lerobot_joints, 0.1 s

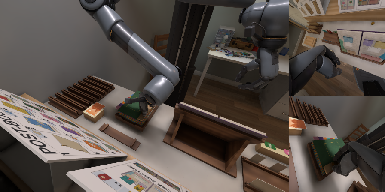R joints 11 53 -59 104 67 -91 -135, 269 -269 84, 0 0 -100, -100 -2 0, 14, tips 16 31 123, 25 60 124, 6 62 124, -13 41 58. L joints -1 27 -52 134 3 -113 76, 307 86 271, -44 -8 -90, -83 -34 44, 10, tips 17 -33 124, 25 -60 124, 6 -61 125, -14 -61 121. Torso joints 931. Base. Camera 677 -337 513, -76 12 -64, 9 99 8
{"right_j1.pos": 11.4, "right_j2.pos": 52.9, "right_j3.pos": -58.5, "right_j4.pos": 104.1, "right_j5.pos": 66.7, "right_j6.pos": -90.6, "right_j7.pos": -134.7, "right_grip.pos": 15, "right_thumb_x.pos": 15.8, "right_thumb_y.pos": 30.5, "right_thumb_z.pos": 123.2, "right_index_x.pos": 24.7, "right_index_y.pos": 60.2, "right_index_z.pos": 123.7, "right_middle_x.pos": 5.6, "right_middle_y.pos": 61.9, "right_middle_z.pos": 124.3, "right_ring_x.pos": -13.4, "right_ring_y.pos": 41.2, "right_ring_z.pos": 57.8, "left_j1.pos": -1.4, "left_j2.pos": 26.5, "left_j3.pos": -52.1, "left_j4.pos": 134.1, "left_j5.pos": 3.2, "left_j6.pos": -113.3, "left_j7.pos": 75.9, "left_grip.pos": 11, "left_thumb_x.pos": 16.6, "left_thumb_y.pos": -33.3, "left_thumb_z.pos": 123.8, "left_index_x.pos": 24.7, "left_index_y.pos": -59.8, "left_index_z.pos": 124.4, "left_middle_x.pos": 5.6, "left_middle_y.pos": -60.6, "left_middle_z.pos": 124.8, "left_ring_x.pos": -13.8, "left_ring_y.pos": -61.0, "left_ring_z.pos": 121.2, "t1.pos": 930.5, "forward.pos": 0.0, "left.pos": 0.0, "turn_left.pos": 0.0}

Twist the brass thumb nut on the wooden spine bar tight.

{"right_j1.pos": 5.2, "right_j2.pos": 54.5, "right_j3.pos": -49.2, "right_j4.pos": 103.4, "right_j5.pos": 74.7, "right_j6.pos": -83.5, "right_j7.pos": -122.2, "right_grip.pos": 1, "right_thumb_x.pos": 17.5, "right_thumb_y.pos": 41.2, "right_thumb_z.pos": 120.4, "right_index_x.pos": 24.8, "right_index_y.pos": 58.4, "right_index_z.pos": 123.0, "right_middle_x.pos": 5.6, "right_middle_y.pos": 57.7, "right_middle_z.pos": 122.7, "right_ring_x.pos": -13.3, "right_ring_y.pos": 41.9, "right_ring_z.pos": 57.1, "left_j1.pos": -1.4, "left_j2.pos": 26.5, "left_j3.pos": -52.2, "left_j4.pos": 134.2, "left_j5.pos": 3.1, "left_j6.pos": -113.3, "left_j7.pos": 75.9, "left_grip.pos": 11, "left_thumb_x.pos": 16.3, "left_thumb_y.pos": -33.4, "left_thumb_z.pos": 123.6, "left_index_x.pos": 24.3, "left_index_y.pos": -60.0, "left_index_z.pos": 124.4, "left_middle_x.pos": 5.6, "left_middle_y.pos": -59.8, "left_middle_z.pos": 124.1, "left_ring_x.pos": -13.4, "left_ring_y.pos": -60.9, "left_ring_z.pos": 121.2, "t1.pos": 930.5, "forward.pos": 0.2, "left.pos": 0.0, "turn_left.pos": 0.0}
